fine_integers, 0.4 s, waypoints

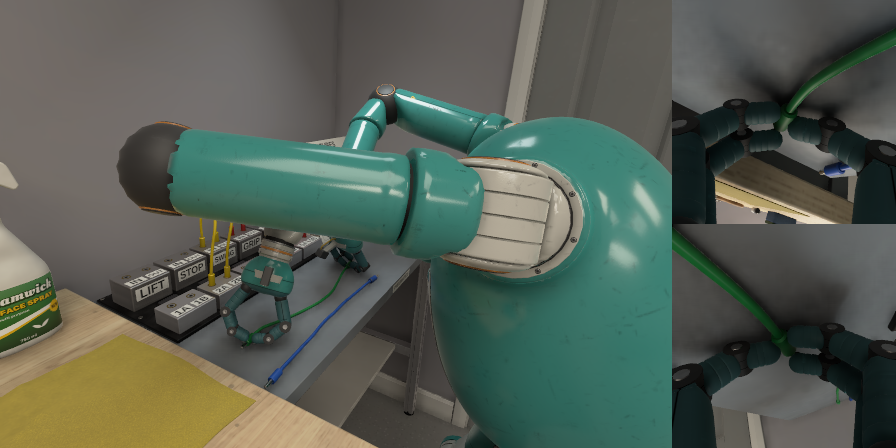R 391 -155 856, 10 -50 -86, 93 -26 25, 5, tips 0 -11 129, 12 10 131, -12 11 131. L 402 215 857, 1 50 -86, -88 -41 -25, 4, tips 0 12 129, 12 -10 131, -12 -8 130. Base. Camera 27 624 1262, 44 -84 -33, -88 -47 3
39148,-15511,85585,21492,15321,-3005,477,0,-1123,12947,1151,1036,13080,-1151,1092,13072,40247,21513,85718,-22832,13644,3520,373,0,1156,12933,1151,-1026,13089,-1152,-828,13008,0,0,0

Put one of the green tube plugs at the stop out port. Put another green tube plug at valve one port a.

39152,-15497,85616,21491,15321,-2998,1623,0,-1627,12947,1151,1552,13093,-1152,1594,13080,40240,21509,85712,-22839,13646,3505,1498,0,1655,12929,1151,-1493,13099,-1152,-1518,13022,1,-12,0
